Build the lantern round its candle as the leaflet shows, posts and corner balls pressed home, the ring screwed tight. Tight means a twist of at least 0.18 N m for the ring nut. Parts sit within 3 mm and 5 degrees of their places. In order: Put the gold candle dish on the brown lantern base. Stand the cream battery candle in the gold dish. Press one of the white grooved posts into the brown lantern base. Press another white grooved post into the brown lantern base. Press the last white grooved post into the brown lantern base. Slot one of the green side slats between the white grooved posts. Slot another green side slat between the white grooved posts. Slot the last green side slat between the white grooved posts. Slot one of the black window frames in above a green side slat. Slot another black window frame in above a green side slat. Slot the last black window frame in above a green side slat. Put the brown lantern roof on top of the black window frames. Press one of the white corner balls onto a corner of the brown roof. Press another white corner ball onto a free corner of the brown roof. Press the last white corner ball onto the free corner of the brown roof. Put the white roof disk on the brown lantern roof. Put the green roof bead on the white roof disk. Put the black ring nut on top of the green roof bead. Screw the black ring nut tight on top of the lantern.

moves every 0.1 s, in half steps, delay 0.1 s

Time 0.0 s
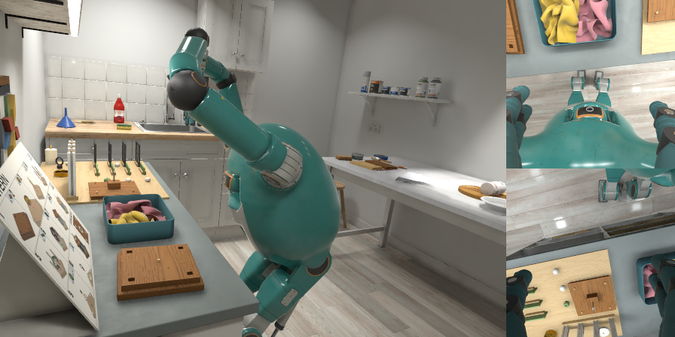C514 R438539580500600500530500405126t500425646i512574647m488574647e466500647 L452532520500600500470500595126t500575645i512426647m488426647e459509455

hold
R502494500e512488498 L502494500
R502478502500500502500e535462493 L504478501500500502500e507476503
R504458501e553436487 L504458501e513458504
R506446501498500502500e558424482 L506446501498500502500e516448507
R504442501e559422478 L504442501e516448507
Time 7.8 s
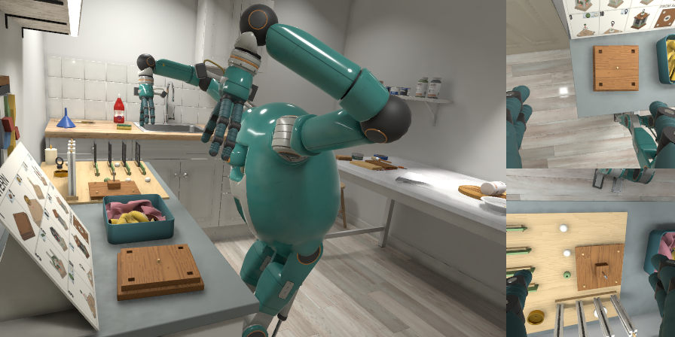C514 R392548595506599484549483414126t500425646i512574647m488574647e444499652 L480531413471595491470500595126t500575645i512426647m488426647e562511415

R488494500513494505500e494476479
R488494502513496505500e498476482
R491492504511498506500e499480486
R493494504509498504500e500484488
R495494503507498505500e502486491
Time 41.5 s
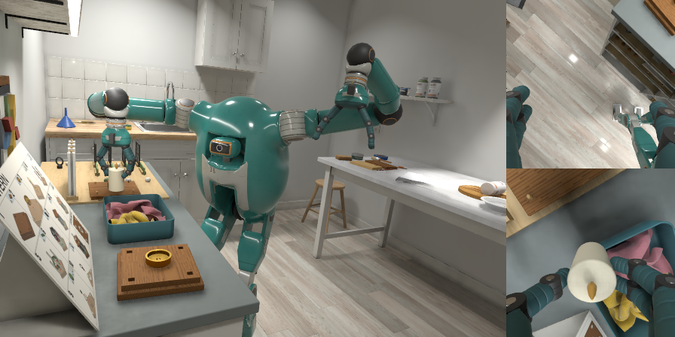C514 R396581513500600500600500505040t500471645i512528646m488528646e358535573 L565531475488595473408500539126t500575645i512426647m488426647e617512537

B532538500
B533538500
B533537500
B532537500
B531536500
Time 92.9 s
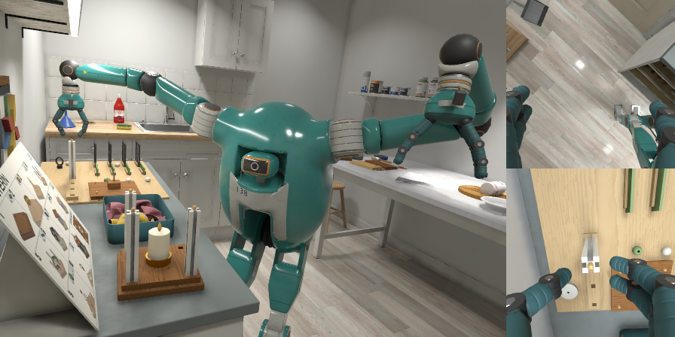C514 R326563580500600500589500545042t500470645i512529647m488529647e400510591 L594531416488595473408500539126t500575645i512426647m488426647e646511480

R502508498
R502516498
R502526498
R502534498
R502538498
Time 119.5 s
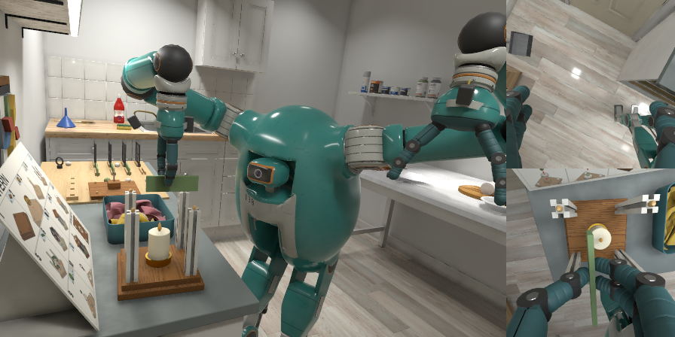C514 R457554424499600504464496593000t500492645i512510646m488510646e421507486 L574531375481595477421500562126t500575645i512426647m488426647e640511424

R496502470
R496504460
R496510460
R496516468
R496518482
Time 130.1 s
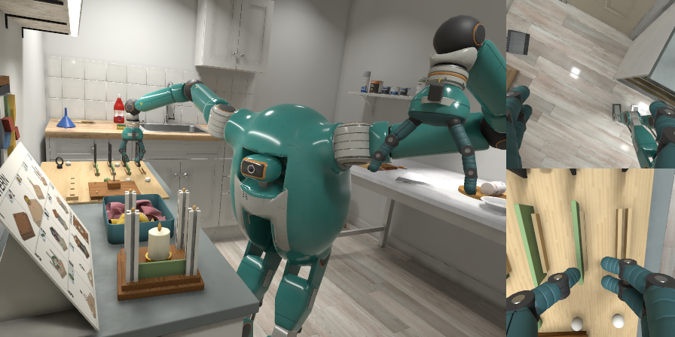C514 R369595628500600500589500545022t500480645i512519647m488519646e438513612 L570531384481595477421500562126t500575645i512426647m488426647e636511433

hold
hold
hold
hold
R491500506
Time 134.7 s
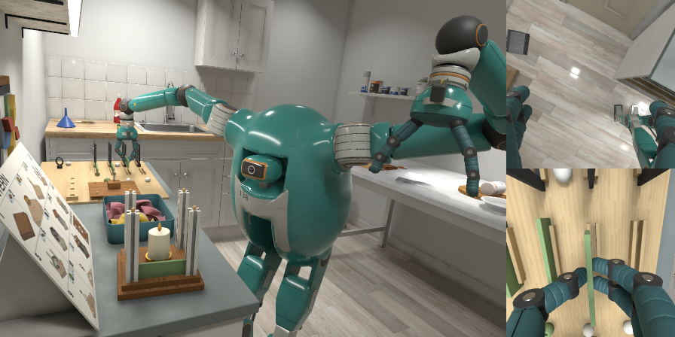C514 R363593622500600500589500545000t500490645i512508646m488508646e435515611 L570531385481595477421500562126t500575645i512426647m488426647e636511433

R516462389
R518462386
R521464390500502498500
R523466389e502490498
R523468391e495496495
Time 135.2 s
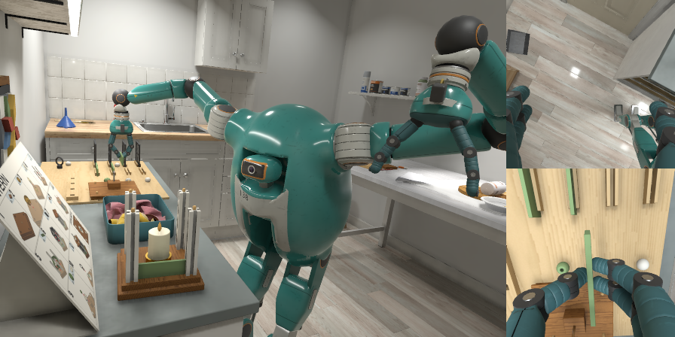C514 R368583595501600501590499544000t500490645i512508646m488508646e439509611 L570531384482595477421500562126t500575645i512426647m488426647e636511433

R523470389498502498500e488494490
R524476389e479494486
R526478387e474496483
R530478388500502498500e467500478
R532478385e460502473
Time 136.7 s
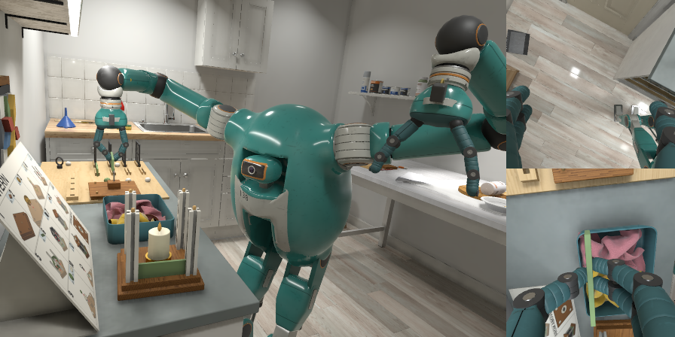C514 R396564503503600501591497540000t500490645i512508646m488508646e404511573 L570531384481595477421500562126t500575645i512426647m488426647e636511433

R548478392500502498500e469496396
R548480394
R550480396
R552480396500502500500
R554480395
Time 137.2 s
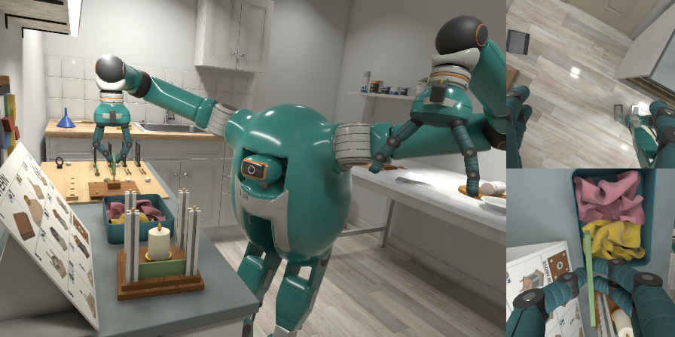C514 R409558474503600502592496539000t500490645i512508646m488508646e398510543 L570531384482595477421500562126t500575645i512426647m488426647e636511433

R555482397498502500500
R555484399e524488395
R557486399e532486398
R559490400500502498500
R559498407
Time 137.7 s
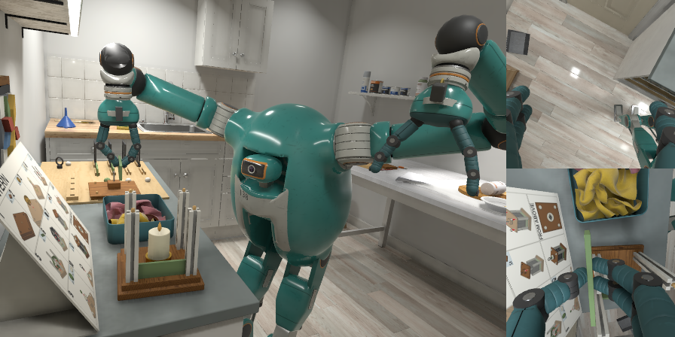C514 R425554445504600502593496537000t500490645i512508646m488508646e405508513 L570531385482595477421500562126t500575645i512426647m488426647e636511433

R554496414
R544506434
R530516455
R514522479
R503520493
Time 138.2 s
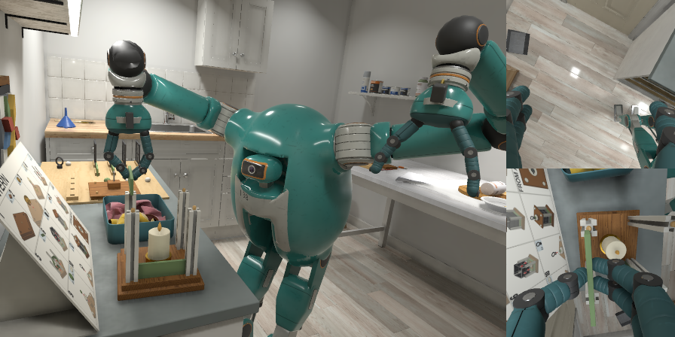C514 R436555427504600502593495537000t500490645i512508646m488508646e414509497 L570531384481595477421500562126t500575645i512426647m488426647e636511433

R500512500
R500506500
hold
hold
hold
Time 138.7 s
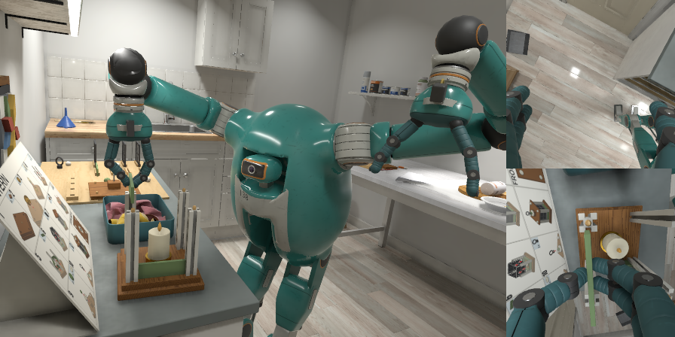C514 R436558427504600502593496537000t500490645i512508646m488508646e414510497 L570531384481595477421500562126t500575645i512426647m488426647e636511433

R500502502498502498500
R500506502496502499500m500486494
R501510504493500497500
R501512504493500497500
R500512502
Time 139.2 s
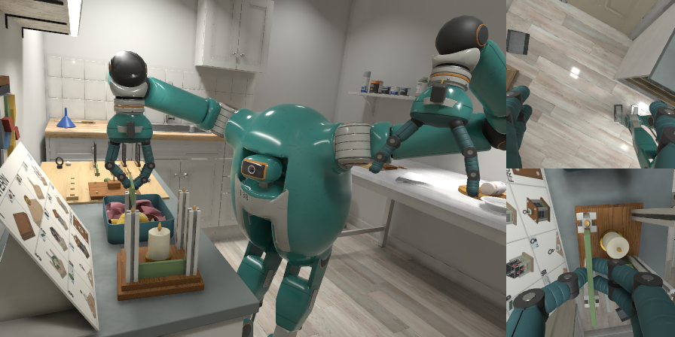C514 R437560427506600497593496536000t500490645i512508646m488508646e412511500 L570531384481595477421500562126t500575645i512426647m488426647e636511433

R500510500498500498500
R500510500
R500508502
R498504502
R500504500505500503500
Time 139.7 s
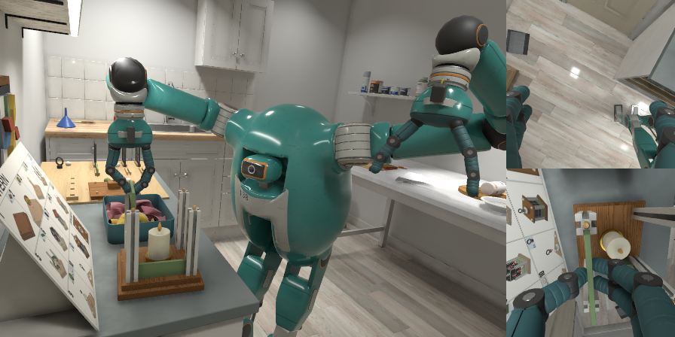C514 R437562428506600496593495536000t500490645i512508646m488508646e411512501 L570531384481595477421500562126t500575645i512426647m488426647e636511433

R502506498509500504500
R502510498509500502500
R500510498
hold
hold
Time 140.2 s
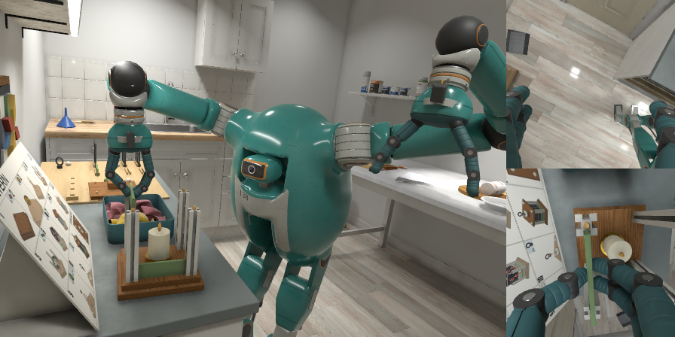C514 R437564427505600501593495536000t500490645i512508646m488508646e412513498 L570531384481595477421500562126t500575645i512426647m488426647e636511433

hold
R502510500t500517491i500486493m500487494
R500524500t500515492i500488494m500489495
R498540498503500493500t500513494i500489495m500490496
R498548498505500487500t500512494i500490495m500491496
R498554498509500482500t500511495i500490496m500492497
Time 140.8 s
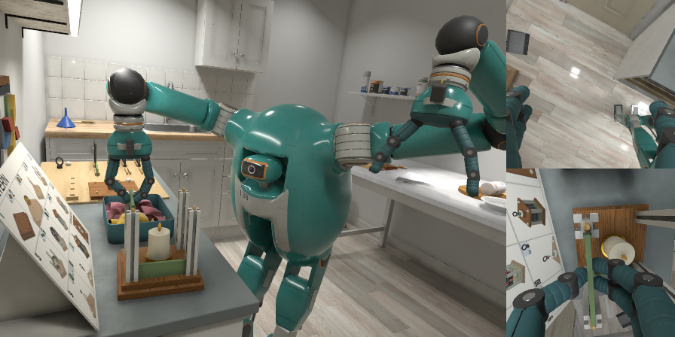C514 R437572427510599503593490536001t500490645i512508646m488508646e411518497 L570531384481595477421500562126t500575645i512426647m488426647e636511433

R498554498508500478500i500491496
R498558498509500476500t500510496
R496558499509500476500
R496558499508500478500t500509496
R496558499508500480500
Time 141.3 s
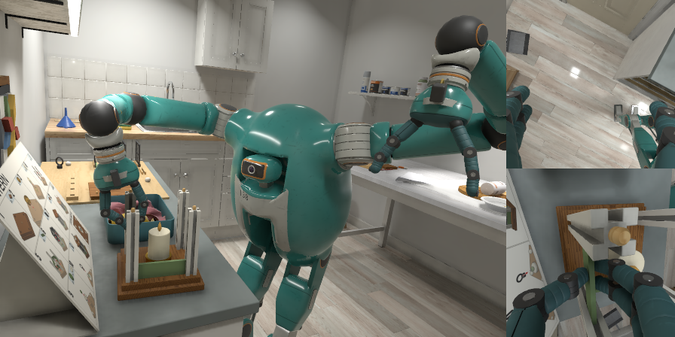C514 R436585427529595511589469534001t500491644i512509647m488509647e411530494 L570531384481595477421500562126t500575645i512426647m488426647e636511433

R498558500505500485500
R500554500502500491500
R500542500501500496500t500508497
R500528500
R500514500
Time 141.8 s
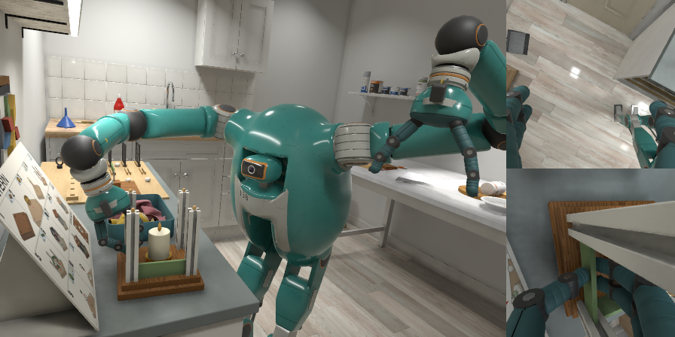C514 R436599427538591514585459533001t500491644i512509647m488509647e413539493 L570531384481595477421500562126t500575645i512426647m488426647e636511433

hold
R500502500
hold
Rt500506498i500492497m500493497
R500500500t500502499i500497499m500498499
Rt500499500i500501500m500501500
R500498500t500498500i500502500m500502500
R500494500t500496500i500503500m500503500
R500488500t500496500i500504500m500504500
R500478500500500502500t500491500i500508499m500508499
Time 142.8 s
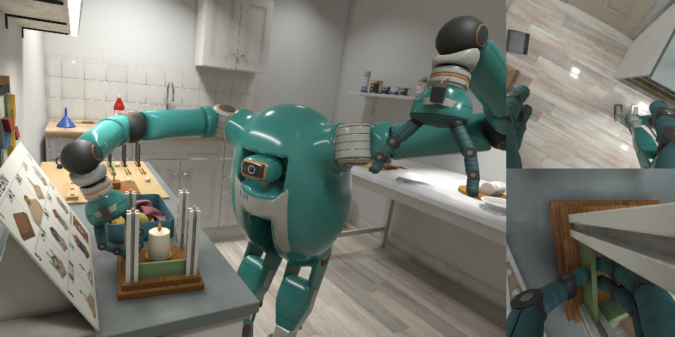C514 R436599427538591514585459533007t500488644i512512647m488512647e413538493 L570531384481595477421500562126t500575645i512426647m488426647e636511433

R502458500499500506500t500494501
R502434502495500513500t500495501
R505412503489500527500i500502500m500502500
R507396505485500538500
R506390507485500538500
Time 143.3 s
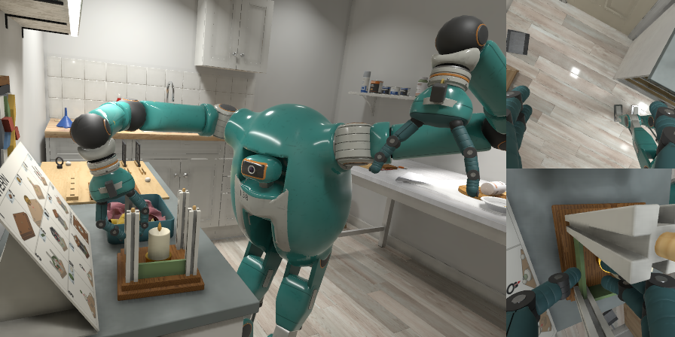C514 R436582427524597509590475535022t500480645i512519646m488519646e411524496 L569531384481595477421500562126t500575645i512426647m488426647e636511433

R499392516488500531500
R485412538493500518500
R470438561498498509500e475458560
R455470582e463476581
R450494596
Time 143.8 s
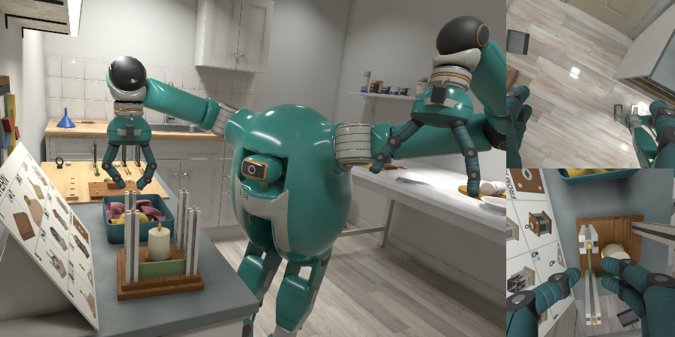C514 R432559437503600501593497537022t500480645i512519646m488519646e406510510 L570531384481595477421500562126t500575645i512426647m488426647e636511433

R449508600
R448514598502498500500
R450518598
R451520600500498500500
R451522600500496500500
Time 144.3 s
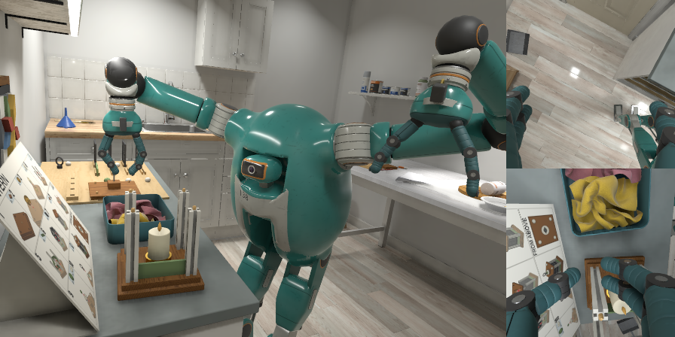C514 R417563467503600500593497538022t500480645i512519646m488519646e398512540 L570531384481595477421500562126t500575645i512426647m488426647e636511433

R450522598
R448520598
R447520601500498502500
R449520600
R451520600
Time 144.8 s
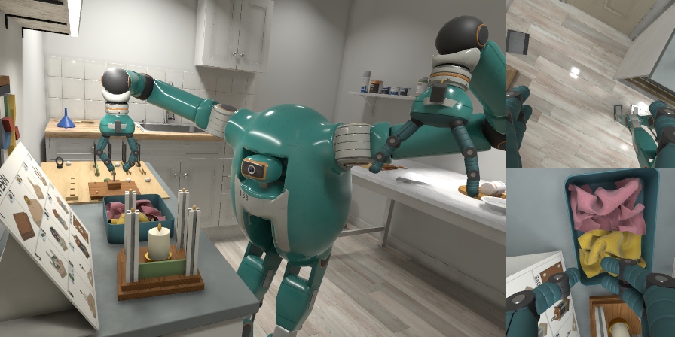C514 R404568492502600500592498540022t500480645i512519646m488519646e402512569 L570531384481595477421500562126t500575645i512426647m488426647e636511433

R449520600502498500500
R448520598
R448520598500498502500
R449520600
R449520600500498502500e548494558
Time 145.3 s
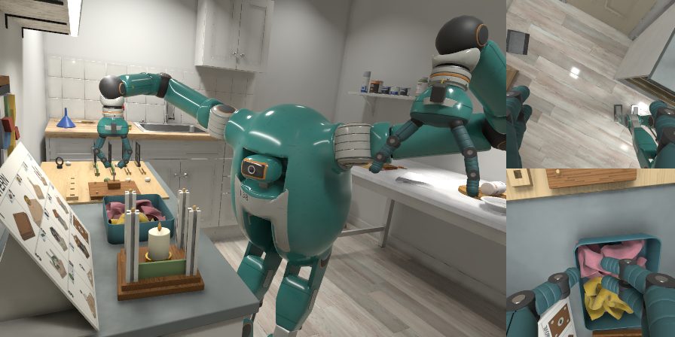C514 R390574519502600500591498541022t500480645i512519646m488519646e415509591 L570531384481595477421500562126t500575645i512426647m488426647e636511433

R449520600e545498550
R451522600500498500500e541496543
R451522600500498500500
R449522600500498502500
R448520598500498502500
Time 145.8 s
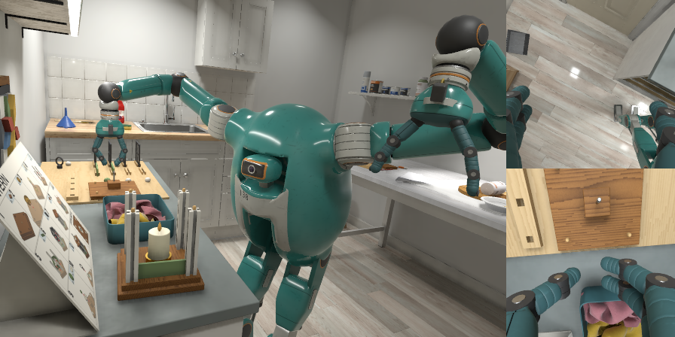C514 R376579547502600500590498543022t500480645i512519646m488519646e426507602 L570531385481595477421500562126t500575645i512426647m488426647e636511433

R448520598500498502500
R449524600e510506510
R450530596500498502500e501510506
R452536593e494508499
R453538591500498502500e486508493
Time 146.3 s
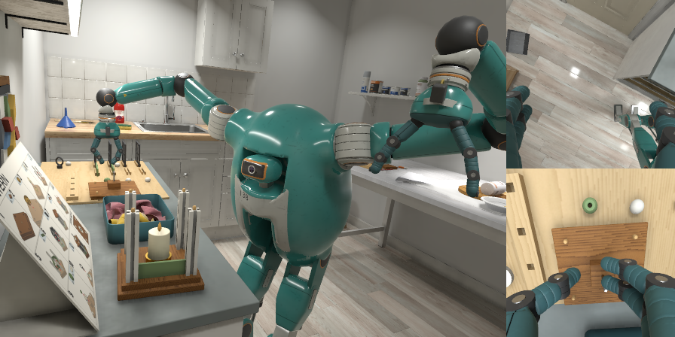C514 R362586574501600500590499544022t500480645i512519646m488519646e427508604 L570531385481595477421500562126t500575645i512426647m488426647e636511433

R456538584e479512488
R461530571500498502500
R471524557
R481516538
R490508520
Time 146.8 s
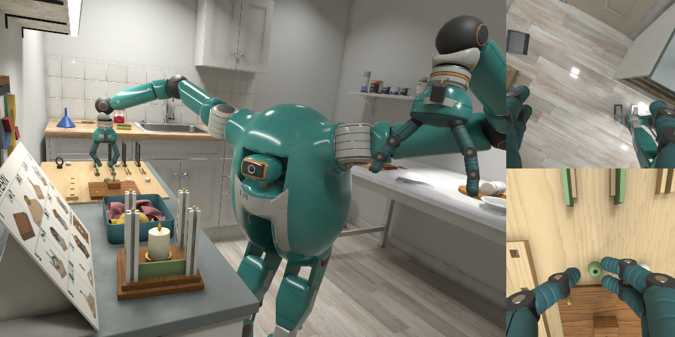C514 R352595594501600499589500545022t500480645i512519646m488519646e422511600 L570531385481595477421500562126t500575645i512426647m488426647e636511433

R496504509
hold
hold
hold
B498498500
B493492500
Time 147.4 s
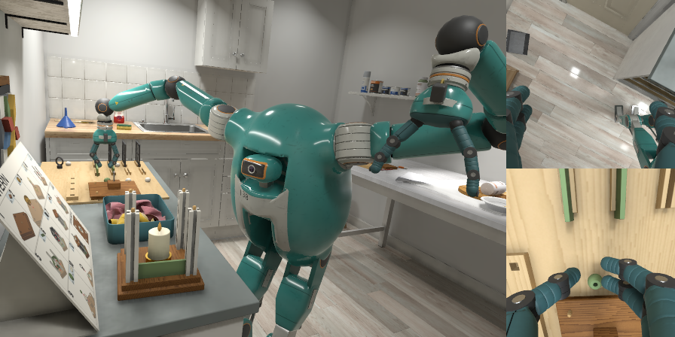C514 R351596596500600500589500545022t500480645i512519646m488519646e422511600 L570531385481595477421500562126t500575645i512426647m488426647e636511434

B486485499
R499502506500500500500 B479477498
B474472498
R498502502 B472469499
B473470499
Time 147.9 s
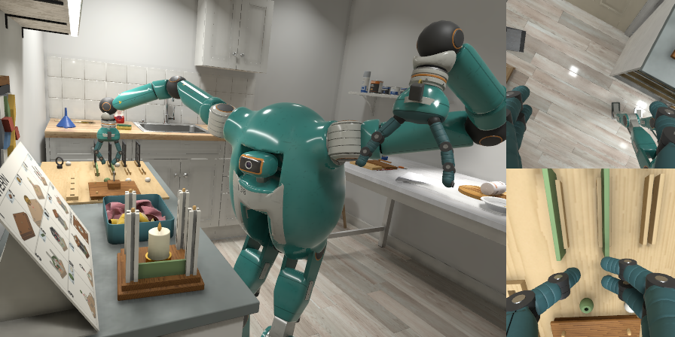C514 R349596614500600500589500545022t500480645i512519646m488519646e419511617 L566531402481595477422500562126t500575645i512426647m488426647e633511450

B476474498
B480479498
B487486499
B494494500
hold
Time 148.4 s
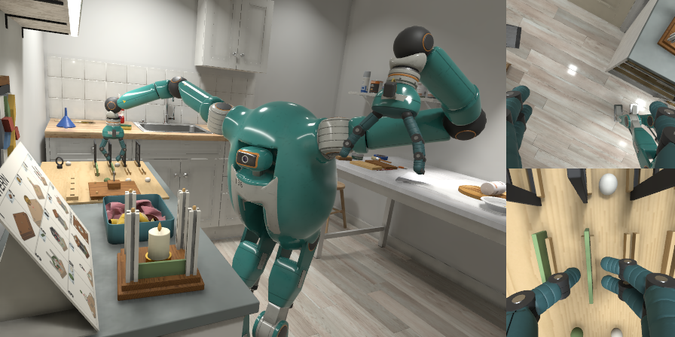C514 R347596628500600500589500545022t500480645i512519646m488519646e417511631 L563531416481595476422500562126t500575645i512426647m488426647e630511463

hold
hold
hold
hold
hold
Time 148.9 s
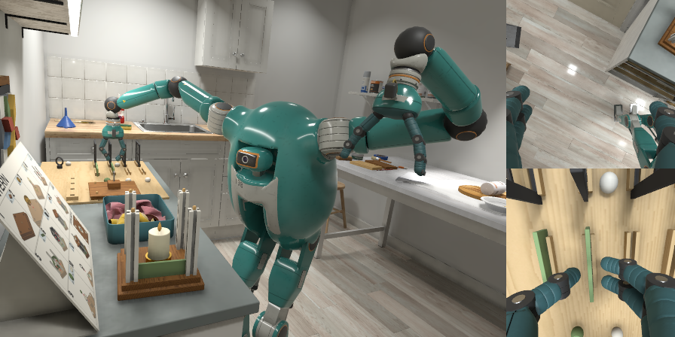C514 R347596627500600500589500545022t500480645i512519646m488519646e417511631 L564531415481595477422500562126t500575645i512426647m488426647e630511462

hold
hold
hold
R498506500
R498510498
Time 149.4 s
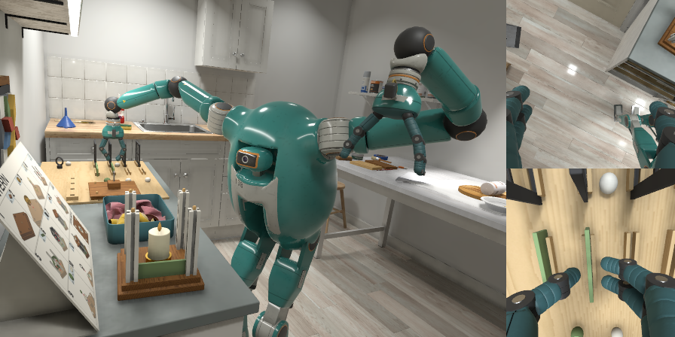C514 R347596627500600500589500545022t500480645i512519646m488519646e417511631 L564531414481595477422500562126t500575645i512426647m488426647e630511462

R498512498
R498512500
hold
hold
hold
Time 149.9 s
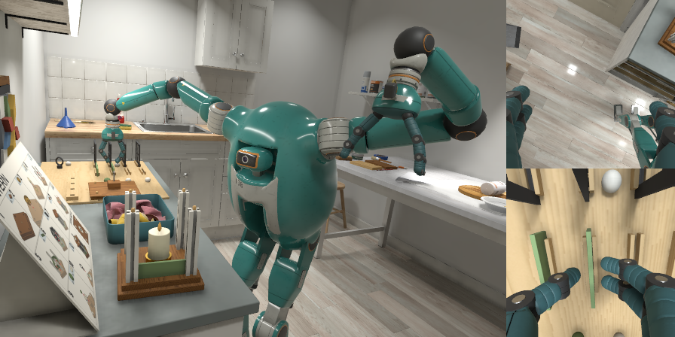C514 R347598627500600500589500545022t500480645i512519646m488519646e416512630 L564531414481595477422500562126t500575645i512426647m488426647e630511462

R500506500
R500514498
R502524498
R502528500
R500524500
R500518500
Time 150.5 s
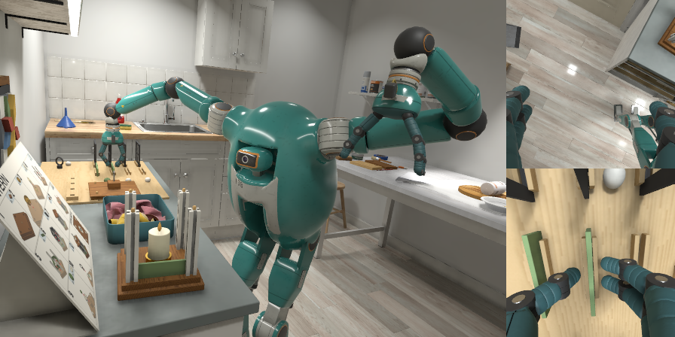C514 R347604627500600500589500545022t500480645i512519646m488519646e414513628 L564531414481595477422500562126t500575645i512426647m488426647e630511462

hold
R500502500
hold
hold
Rt500504500i500496500m500496500
Rt500505500i500495500m500495500
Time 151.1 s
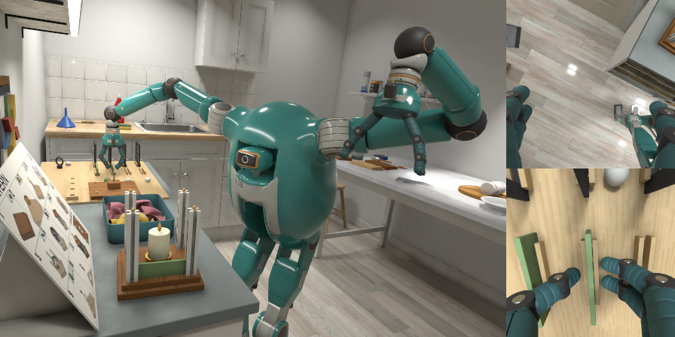C514 R347605627500600500589500545021t500481645i512519646m488519647e414513628 L564531414481595477422500562126t500575645i512426647m488426647e630511462

Rt500505500
Rt500505500i500495500m500495500
Rt500505500i500495500m500495500
Rt500505500i500495500m500495500
Rt500505500i500495500m500495500
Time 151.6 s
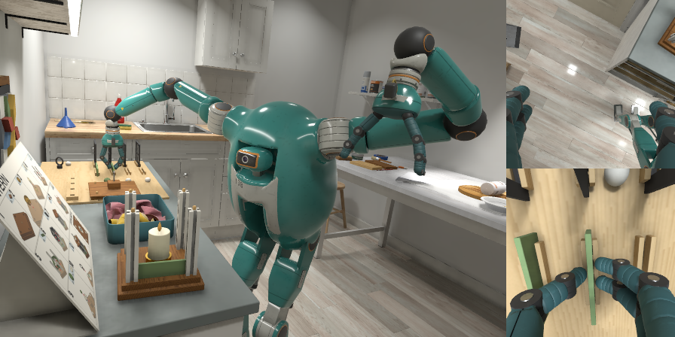C514 R347605627500600500589500545006t500489645i512511647m488511647e414513628 L564531414481595477422500562126t500575645i512426647m488426647e630511462

Rt500505500i500495500m500495500
Rt500501500i500499500m500499500
Rt500508496i500494497m500494497
R500500500t500516491i500488494m500488494
R500492500t500521488i500484492m500484492
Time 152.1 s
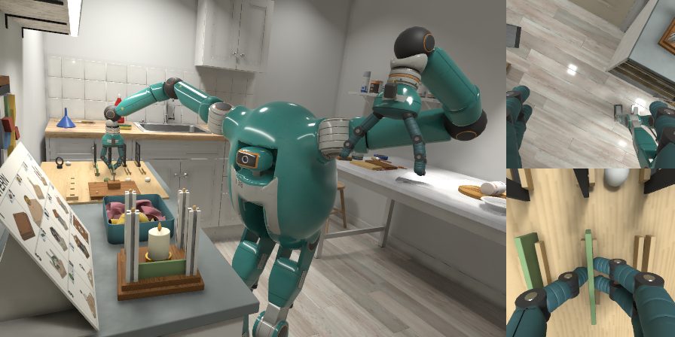C514 R347605627500600500589500545001t500491645i512509647m488509647e414513628 L564531414481595477422500562126t500575645i512426647m488426647e630511462

R502478498
R506462491i500484492m500484492
R514452477
R533458451
R550468423e534488526
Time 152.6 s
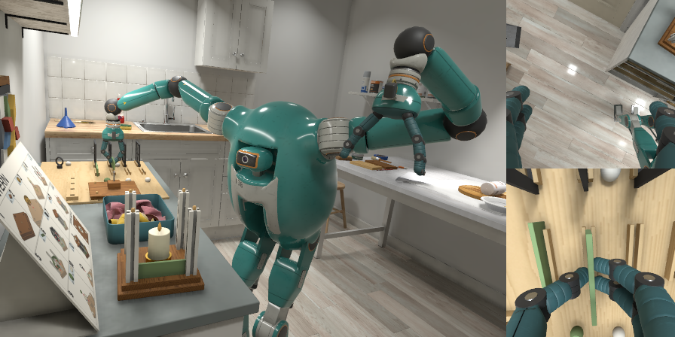C514 R351596621500600500589500545000t500492645i512509646m488509646e420510632 L564531414481595477422500562126t500575645i512426647m488426647e630511462

R557472407e531490520
R560472402500502498500e521490512
R562474402e514492507
R562474402500502498500e507494503
R562476404e497498496
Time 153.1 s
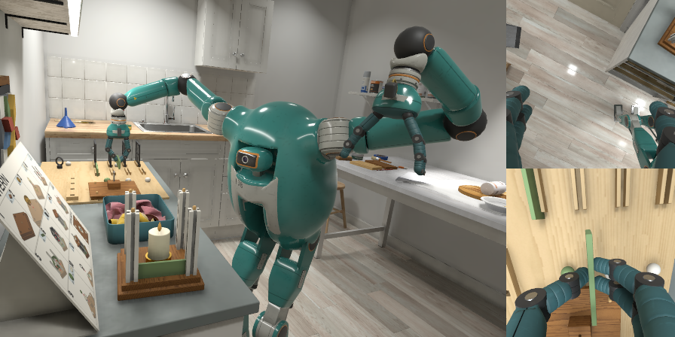C514 R367588595500600501590500544000t500492645i512509646m488509646e425507635 L564531414481595477422500562126t500575645i512426647m488426647e630511462

R562476402e491500494
R561474400500502498500e481502487
R562474402
R561476400
R561476400500502498500
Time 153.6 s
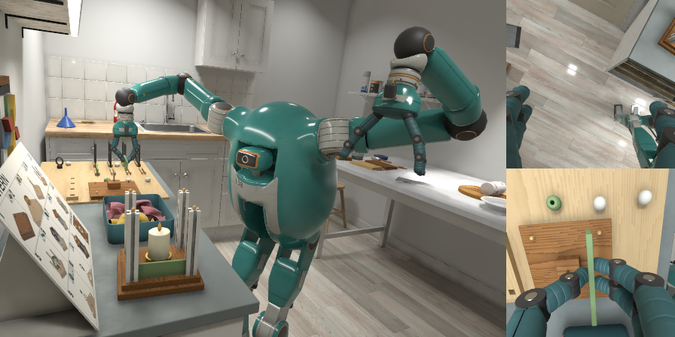C514 R384581568500600501590499543000t500492645i512509646m488509646e420508631 L564531414481595477422500562126t500575645i512426647m488426647e630511462

R564476401
R562474402
R562474402499502496500
R562474402
R562476404500502498500
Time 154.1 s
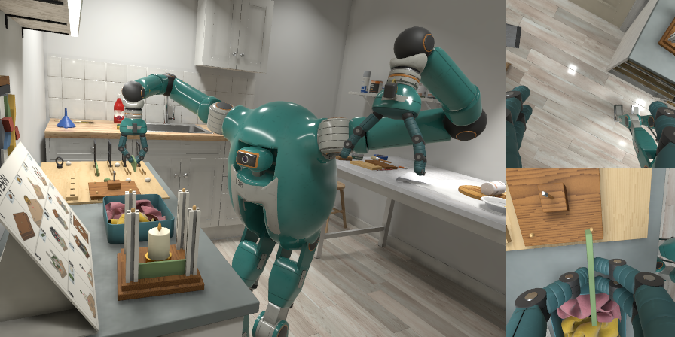C514 R401574541502600501591498541000t500492645i512509646m488509646e405510614 L564531414481595477422500562126t500575645i512426647m488426647e630511462

R564476403e452504404
R564476401e458500392
R562474402500502500500
R562476402500502498500
R562474402
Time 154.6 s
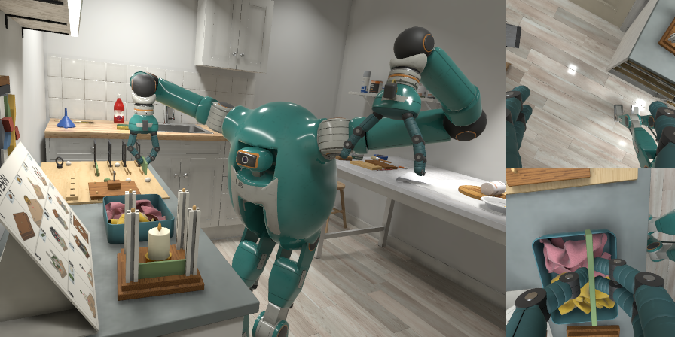C514 R418567514502600502592497540000t500492645i512509646m488509646e394511584 L564531414481595477422500562126t500575645i512426647m488426647e630511462

R563474399500502498500
R563474399
R562476402e523484383
R562474402498502500500
R562474402
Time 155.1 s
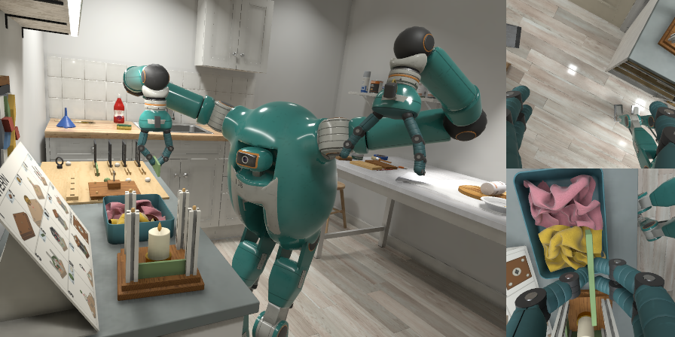C514 R437559484503600502592497538000t500492645i512509646m488509646e398508551 L564531414481595477422500562126t500575645i512426647m488426647e630511462

R562476402
R562478402500502498500
R562480402
R563486399
R562490402
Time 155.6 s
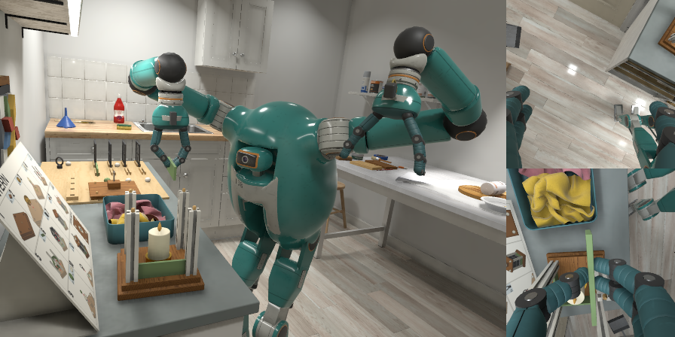C514 R452554459504600502593496537000t500492645i512509646m488509646e415506523 L564531414481595477422500562126t500575645i512426647m488426647e630511462

R559494407498502500500
R552496414
R539506433
R527516454
R514520477
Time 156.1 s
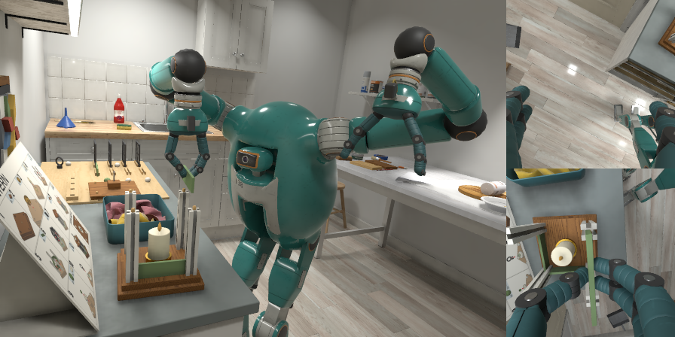C514 R465555439504600502593496537000t500492645i512509646m488509646e435508506 L564531414481595477422500562126t500575645i512426647m488426647e630511462

R503518493
R498512500
R498506500
hold
hold
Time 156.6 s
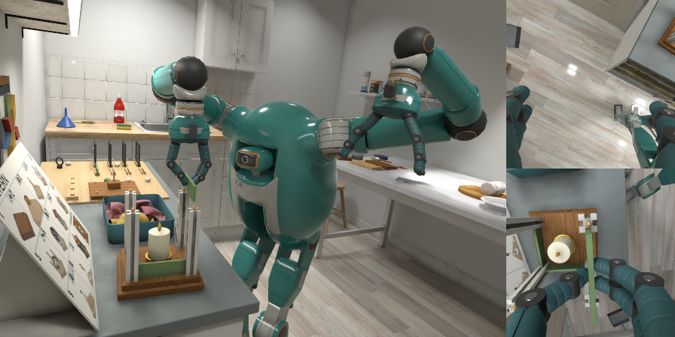C514 R465558438504600501593496537000t500492645i512509646m488509646e435509506 L564531414481595477422500562126t500575645i512426647m488426647e630511462

hold
R500502500498500498500
R500508500495502495500
R500510502494502493500
R498510502493500493500
R500512500495500495500
